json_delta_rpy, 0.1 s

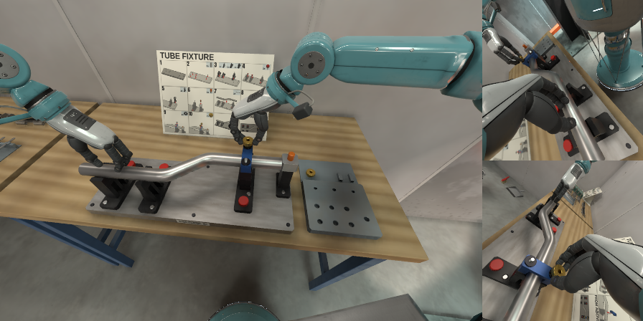R 495 -90 1027, 0 -1 -100, 44 90 -1, 20, tips 15 29 124, 22 64 126, 4 64 125. L 487 250 1009, 4 17 -99, 19 97 17, 30, tips 15 -24 125, 24 -69 125, 6 -69 125. Base. Camera 153 -14 1338, 66 -11 -74, -17 -99 0

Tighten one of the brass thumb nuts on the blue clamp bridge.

{"right": {"position": {"x": -0.5, "y": 0.2, "z": 0.1}, "rotation": {"roll": 0.0, "pitch": 0.0, "yaw": -8.9}, "grip": 0.05}, "left": {"grip": 0.34}}
